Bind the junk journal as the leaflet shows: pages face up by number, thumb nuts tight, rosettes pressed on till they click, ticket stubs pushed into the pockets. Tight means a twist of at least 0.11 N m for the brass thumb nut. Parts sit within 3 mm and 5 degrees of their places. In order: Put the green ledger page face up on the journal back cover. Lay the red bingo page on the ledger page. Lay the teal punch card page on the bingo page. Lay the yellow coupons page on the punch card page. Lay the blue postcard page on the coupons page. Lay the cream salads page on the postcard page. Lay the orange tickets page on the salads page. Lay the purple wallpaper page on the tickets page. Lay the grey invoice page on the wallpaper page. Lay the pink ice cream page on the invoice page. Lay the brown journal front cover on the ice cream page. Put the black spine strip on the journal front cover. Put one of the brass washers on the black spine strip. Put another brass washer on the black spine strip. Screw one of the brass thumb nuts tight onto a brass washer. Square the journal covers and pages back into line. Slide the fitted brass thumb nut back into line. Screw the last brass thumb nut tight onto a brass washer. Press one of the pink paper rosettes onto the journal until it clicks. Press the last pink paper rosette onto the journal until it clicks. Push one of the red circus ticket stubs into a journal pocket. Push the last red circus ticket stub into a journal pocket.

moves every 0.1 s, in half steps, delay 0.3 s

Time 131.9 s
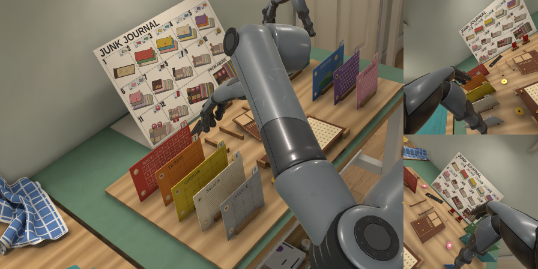C537 R538633521499600499415500553096t517487622i529606624m506607625r482607621e625620556 L501639435502600499584498445096t517513622i529394623m506393625r482393621e531617338

hold
R501500504m500499500r500499500 L499498498
R502502511498500501500 L495496496503500498500
R506506523495502503500t500502500i500499500r500497500 L489494491507498495500
R507508539493504505500t500511503i500494502m500497501r500495500 L480490485509496492500
R510512556490506507500t500502501i500498501m500497500r500498500 L470486477514496488500
R512518574487506506500t500504501i499495501m500495500r500496500 L464482472517494486500
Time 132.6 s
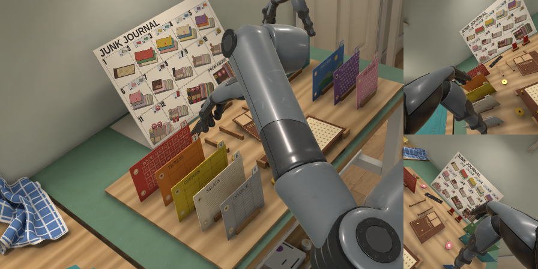C537 R538634524498600496416500554096t517489622i529605624m506606625r482604621e628621557 L499638434505600502584497446096t517513622i529394623m506393625r482393621e532619337

R513520583486506507500t500505500i500495500m500491500r500495500 L457480466519494485500
R514520585484508509500i500496500m500495500 L453478464520494484500
R514520587484508509500i500495499m500496500r500495500e559518494 L453480464520492484500
R514520587485508510500t500504500i500496498m500495500r500495500 L456480465520492484500
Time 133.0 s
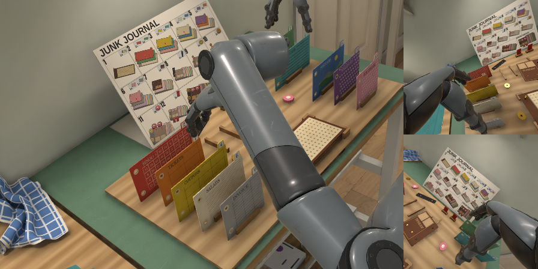C537 R540637538493599488418501557087t517495624i528597626m506600625r483600621e642623557 L492634429514598514586495449096t517513622i529394623m506393625r482393621e534626335

R515522589485508510500t500504500m500490500r501490500 L456478465520494484500
R517522588484508509500t500504500i500495499m500495500r500495500 L456478465520494484500
R514520587484508509500t500509500i499492500m500493500r501492500 L456478465520492484500
R514520587484508509500t500510500i500496500m500495500 L457482466520492484500
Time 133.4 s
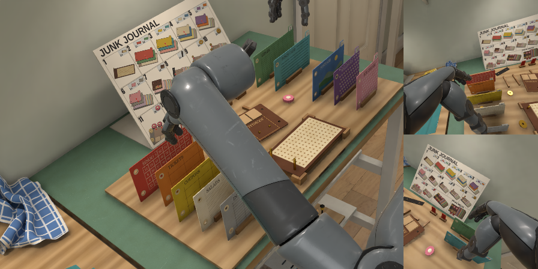C537 R543642556485596477421502561074t517501624i528590625m506592625r483592621e653626555 L483630421525592530587492452096t517513622i529394623m506393625r482393621e536633335

R513522583485508510500t500511500i499493500m500489500r501490500 L461484471517494486500
R512524577487508509500t500508500i500496500m500495500r500495500e499530496 L468486478514496488500
R507528563487506506500t500508500i500495500m500495500r500495500 L479490483509496492500
R502532545492504506500t500503500i500495500m500494500r500495500 L486496490507498495500
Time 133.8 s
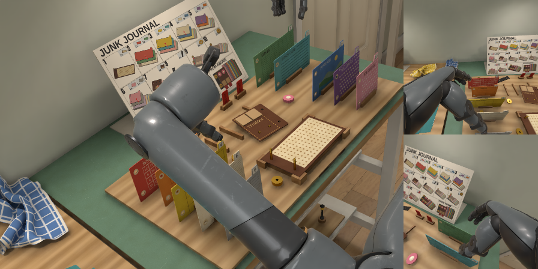C537 R546646575477591467424504565056t517511624i527584625m506584625r484584621e657630554 L474626414534583545589489455096t517513622i529394623m506393625r482393621e535636336

R495534525495504503500t500503500i500495500 L492496496
R491536504t500503500i499494500m500494500r500495500
R488534493t500504500i499494500m500495500r500495500
R490532490t500504500m500496500r500495500
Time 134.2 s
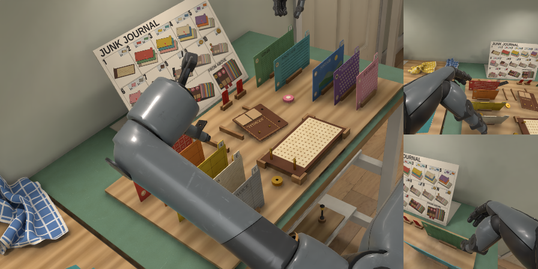C537 R546652585472588461427506568043t517517624i526577625m506576625r485577621e655636553 L470624412536579550589487456096t517513622i529394623m506393625r482393621e534636337

R493524490t500505499i500496499m500498499
R495514493t500512497i499492498m500496498
R498506497t499501500i500499500m500499500
Ri500502501
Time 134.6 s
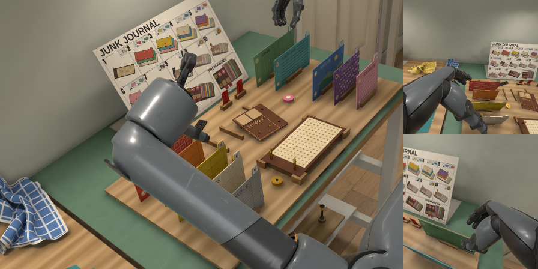C537 R544659583472588461427506568033t517522624i526571625m506571625r485571621e655639553 L470624412536579550589487456096t517513622i529394623m506393625r482393621e534636337

Rt500495501i500504501
hold
hold
R500502500
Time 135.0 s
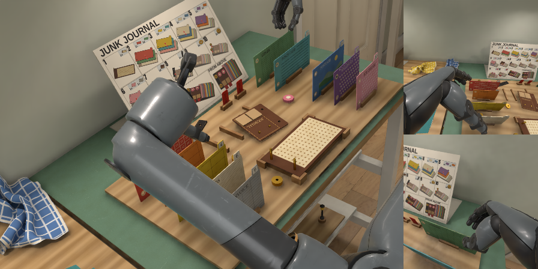C537 R544660583472588461427506568030t517523623i526570625m506570625r485571621e655639553 L470624412536579550589487456096t517513622i529394623m506393625r482393621e534636337

R499504498i500499500m500499500r500499500
R497512495t500503500i500497500r500498500
R496518491t500507499i500495499m500498499r500497500
R492524488t500502500i500498500m500499500r500498500
R492526488t500507499i500495499m500497500r500498500
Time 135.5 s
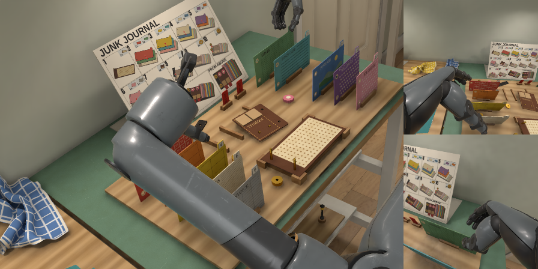C537 R543661583472588461427506568030t517523623i526570625m506570625r485570621e655639553 L470624412536579550589487456096t517513622i529394623m506393625r482393621e534636337

R492526488t500499500i500500501m500498500
R492524488t500504499i500497499r500499500
R493520490t501507499i500496499m500498499r500499500
R495514493t500498501i500501500m500499500
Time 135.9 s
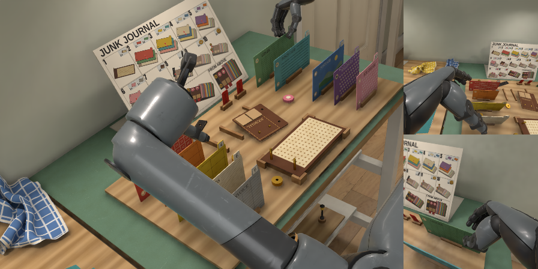C537 R542667580472588461427507568020t517529623i525565624m506567624r486568621e655642552 L470624412536579550589487456096t517513622i529394623m506393625r482393621e534636337

hold
R502502499m500501501
R502500499t500502500i500497500m500498500r500496500
Rt500505500i500495500m500495500r500495500
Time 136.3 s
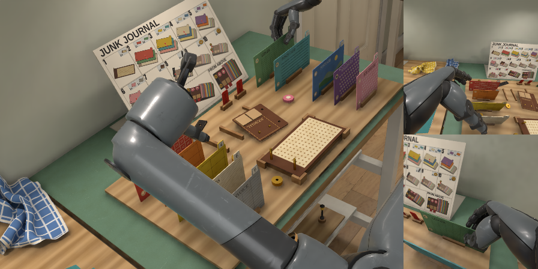C537 R541670579472588461427506568020t517529623i525565624m506566624r486567621e655643552 L470624412536579550589487456096t517513622i529394623m506393625r482393621e534636337

Rr500495500
Rt500504500i500495500m500495500r500495500
Rt500504500i500495500m500495500r500495500
Ri500495500m500495500r500495500
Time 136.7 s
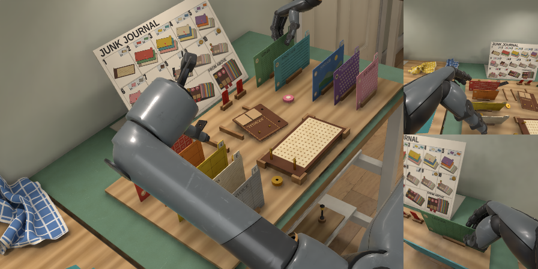C537 R541670579472588461427506568014t517532623i525562625m506562624r486562621e655643552 L470624412536579550589487456096t517513622i529394623m506393625r482393621e534636337

Rt500504500i499495500m500495500r500495500
Rt500504500i499495500m500495500r500494500
Rt500504500i500495500m500495500
Rt500504500m500496500
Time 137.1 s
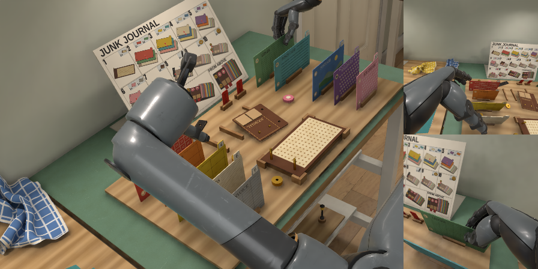C537 R541670579472588461427506568004t517536623i524556625m506556625r487556621e655643552 L470624412536579550589487456096t517513622i529394623m506393625r482393621e534636337

Rt501508497i500495498m500498499r500498499
Rt503523490i499487494m500495497r500496498
Rt505536480i498480489m500491494r500494497
Rt506537479i498479489m500490494
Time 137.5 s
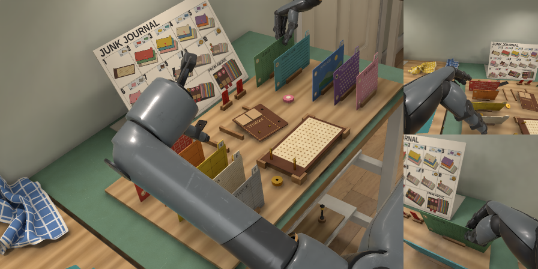C537 R541670579472588461427506568000t517539623i524552625m506553625r487553621e655643552 L470624412536579550589487456096t517513622i529394623m506393625r482393621e534636337

Ri498478488m500489494 L502500499
hold
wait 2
R500498500
R500496500
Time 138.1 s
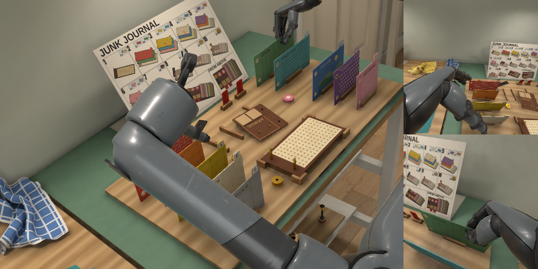C537 R541670579471588461427506568000t517540623i524552624m506552624r487552621e655643552 L470624412536579550589487456096t517513622i529394623m506393625r482393621e534636337

R500490500
R500484500
R500478500
R500472500
R500464500
R501456502
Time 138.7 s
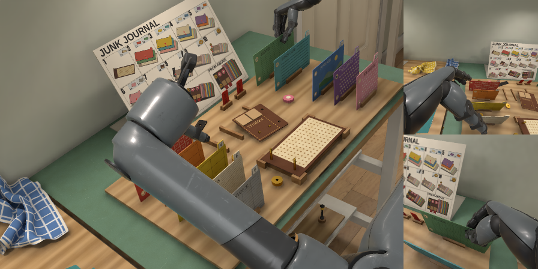C537 R541668579471588461427506568000t517540623i524552624m506552624r487552621e655642552 L470624412536579550589487456096t517513622i529394623m506393625r482393621e534636337

R501450502
R500446500498500501500e489486505
R500446500
R500448500
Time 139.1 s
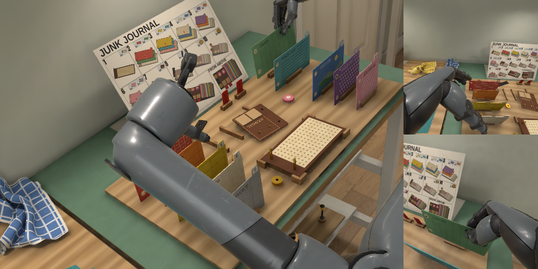C537 R541659579472588461427506568000t517540623i524552624m506552624r487551620e654638553 L470624412536579550589487456096t517513622i529394623m506393625r482393621e534636337

R500456500
R500466500
R500478500
R500488500
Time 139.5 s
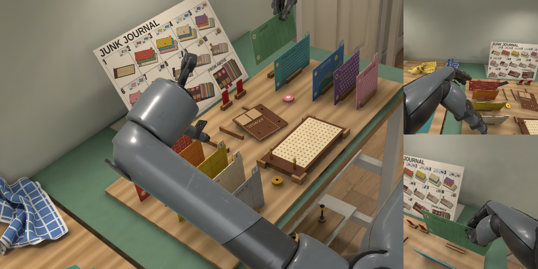C537 R541648579471587461427506568000t517540623i524552624m506552624r487551620e652634554 L470624412536579550589487456096t517513622i529394623m506393625r482393621e534636337

R500494500
hold
hold
hold
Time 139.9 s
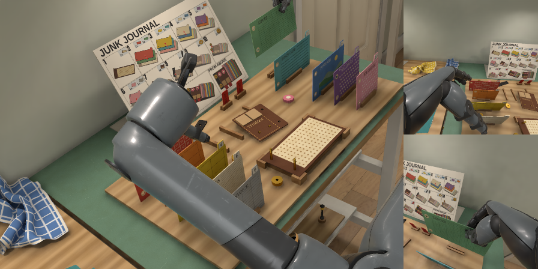C537 R541644579471587461427507568000t517540623i524552624m506552624r487551620e651633555 L470624412536579550589487456096t517513622i529394623m506393625r482393621e534636337

R499498498499500498500
R497494495498500497500
R494488487495500493500
R491482480493502490500
R487476470490502485500
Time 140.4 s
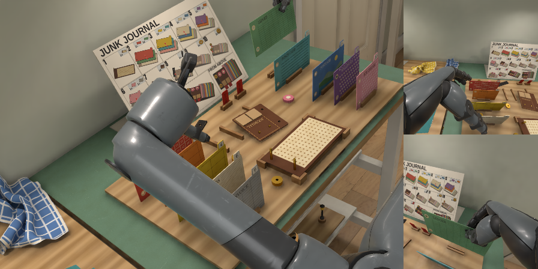C537 R540643579472587460427507568000t517540623i524552624m506552624r487551620e650632555 L471624412536579550589487456096t517513622i529394623m506393625r482393621e534636337

R486476461486502480500
R487482453484502477500
R488488447481502476500
R491494441480502475500
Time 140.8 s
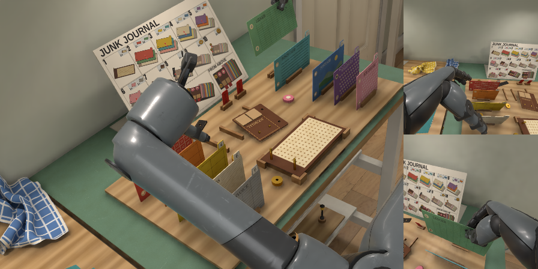C537 R538639573479587455429518568000t517540623i524552624m506552624r487551620e643629556 L471624412536579550589487456096t517513622i529394623m506393625r482393621e534636337

R495502436479504473500
R495510433481504472500
R497514432481502472500
R497516429479502473500
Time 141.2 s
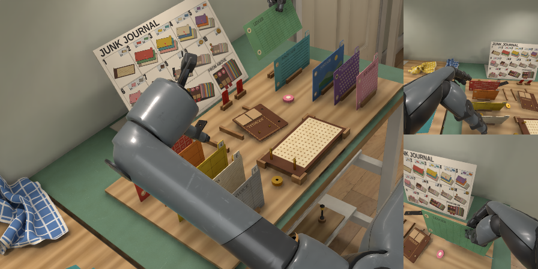C537 R537638559496581441437543565000t517540623i524552624m506552624r487551620e633626557 L470624412536579550589487456096t517513622i529394623m506393625r482393621e534636337

R499516431479502473500e468498495
R497516432479502473500e472484498
R497514432479504473500e473482496
R499516431479504473500e475484495
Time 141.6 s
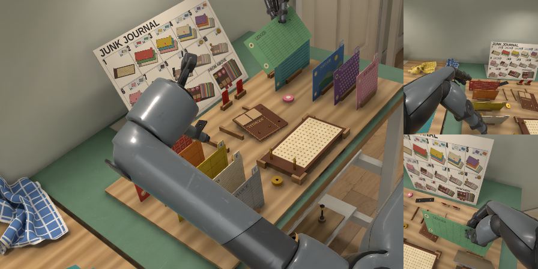C537 R537640545509572431448562559000t517540623i524552624m506552624r487551620e625626556 L470624412536579550589487456096t517513622i529394623m506393625r482393621e534636337

R499518431479502473500e475482495
R500518432479502473500
R497516432479504473500e470500492
R499518431479504473500
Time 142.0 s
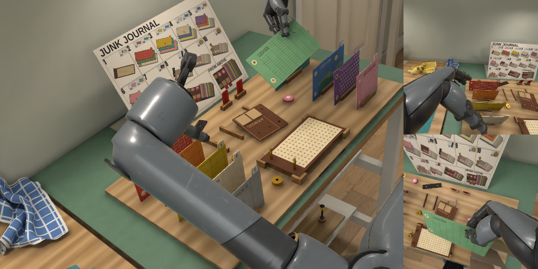C537 R537644529520558421464580549000t517541623i524552624m506552624r487551620e620622555 L470624412536579550589487456096t517513622i529394623m506393625r482393621e534636337

R500518430479504473500e469508490
R501522431479502473500e473508489
R501522434480502475500
R501524441483502478500
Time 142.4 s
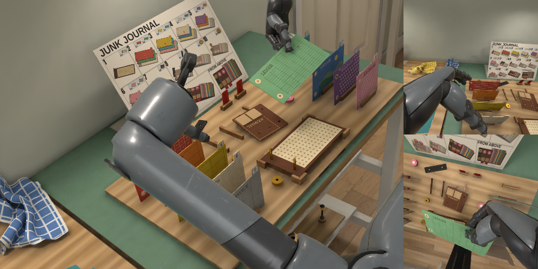C537 R537647514528540413483592536000t517541623i524552624m506552624r487551620e613624553 L470624412536579550589487456096t517513622i529394623m506393625r482393621e534636337

R501528448485502481500
R501532456491502487500
R503536462493502490500
R503540469
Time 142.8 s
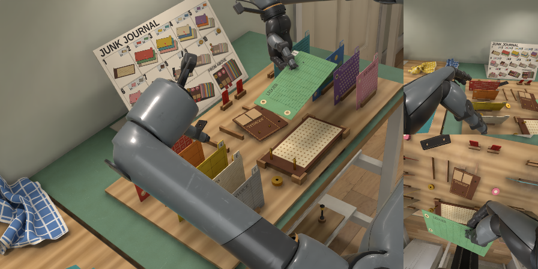C537 R537652498533520408502598522000t517541623i524552624m506552624r487551620e608628550 L470624412536579550589487456096t517513622i529394623m506393625r482393621e534636337

R503542476t508535480i498476488
R504540481
R504536485
R504530488
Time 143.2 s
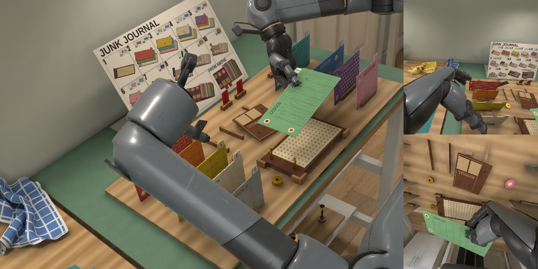C537 R538659492533516407507598519000t517541623i524552625m506552624r487551620e607634549 L470624412536579550589487456096t517513622i529394623m506393625r482393621e534636337

R502524489
R502516492
R502508496
Ri498476487r500498499
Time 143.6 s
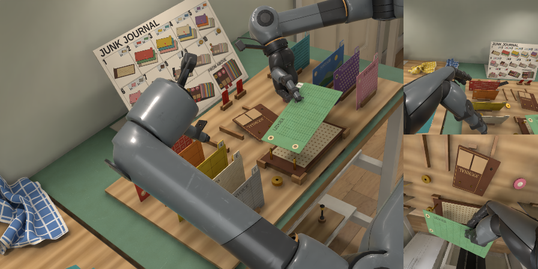C537 R538667488533516407507598519000t518540623i524552625m506551624r487550620e607637548 L470624412536579550589487456096t517513622i529394623m506393625r482393621e534636337

R500500500
hold
hold
R500502500
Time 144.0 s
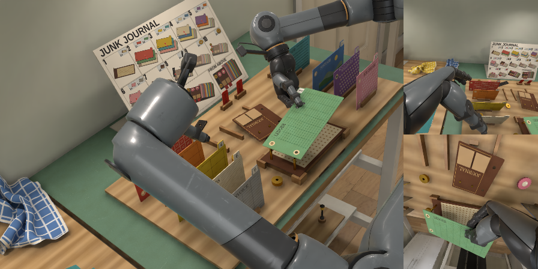C537 R538668488533516407507598519000t518540623i524552625m506551624r487550620e608637548 L470624412536579550589487456096t517513622i529394623m506393625r482393621e534636337

R502504499
R502508499499502503500
R500512500499502506500
R501514502499502506500
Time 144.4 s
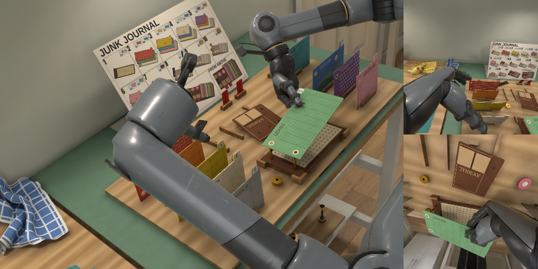C537 R538669487533516407507598519000t518540623i524552625m506551624r487551620e608637548 L470624412536579550589487456096t517513622i529394623m506393625r482393621e534636337

R501514502501502504500
R500510500
R500504500499502503500
R500502500
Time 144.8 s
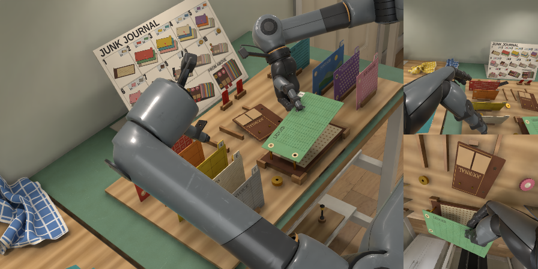C537 R538672488531517406503598519000t518540623i524552625m506551624r487551620e610639548 L470624412536579550589487456096t517513622i529394623m506393625r482393621e534636337

hold
hold
hold
hold
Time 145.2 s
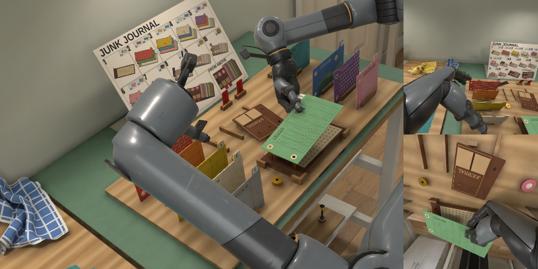C537 R538673488530517406502598518000t518540623i524552625m506551624r487551620e610639548 L470624412536579550589487456096t517513622i529394623m506393625r482393621e534636337

R503502501
hold
R501504502500498500500
R500506500t506535480i498475486
R500506500
R500506500
R500508500
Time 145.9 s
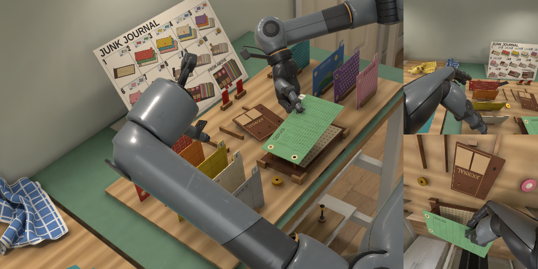C537 R539673488530517406502598518000t518540623i524552625m506551624r487551620e610639548 L470624412536579550589487456096t517513622i529394623m506393625r482393621e534636337

R500508500
hold
R500502500
hold
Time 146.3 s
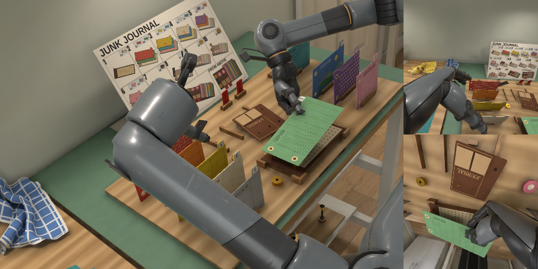C537 R539675488531517406502598518000t517540623i524552625m506551624r487551620e610640548 L470624412536579550589487456096t517513622i529394623m506393625r482393621e534636337

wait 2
R500502500
R502504499
R502508499
R500510500
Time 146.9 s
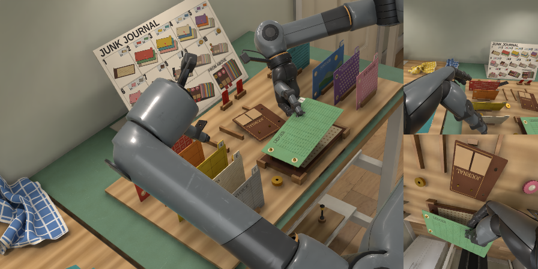C537 R538675488530517406502598518000t517540623i524552625m506551624r487551620e610640548 L470624412536579550589487456096t517513622i529394623m506393625r482393621e534636337

R500508500
R500504500
hold
hold
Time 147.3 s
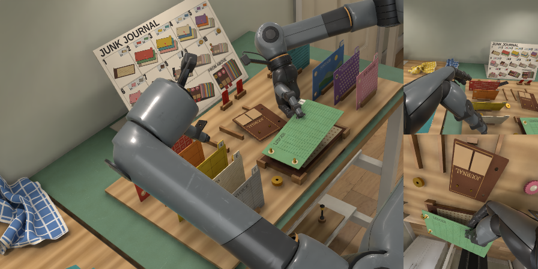C537 R539677488531517406502598518000t517540623i524552625m506551624r487551620e610641548 L470624412536579550589487456096t517513622i529394623m506393625r482393621e534636337

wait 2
Rt504528486i498481490m500493496r500499500
Rt501510497i499493498m500498499
Rt500499500i500501500m500501500r500501500
Rt500499500i500501500m500501500
Rt500499499i500502499m500502499r500502500
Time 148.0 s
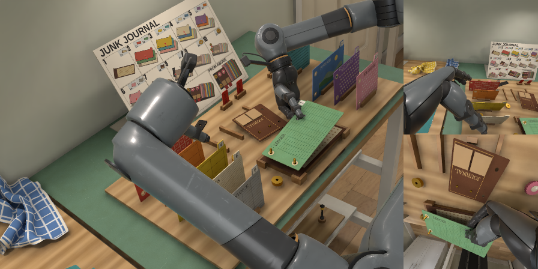C537 R539678488530517406502598518000t517540623i524552625m506552624r487551621e610641548 L470624412536579550589487456096t517513622i529394623m506393625r482393621e534636337

Rt500499500m500502500r500503500
Rt500498500i500502500m500502500r500503500
Rt500498500i500502500
Rt500497500i500504500m500503500r500503500
